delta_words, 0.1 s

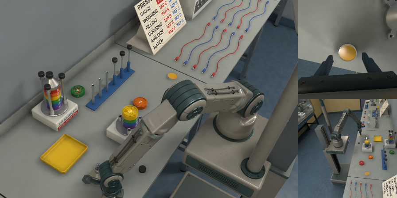R -45 1201 618, 0 100 1, 18 0 98, 74. Base. Camera 1249, 6 71 70, 100 -8 0

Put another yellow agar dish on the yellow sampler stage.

R down 7 tipaway 0 B500500500
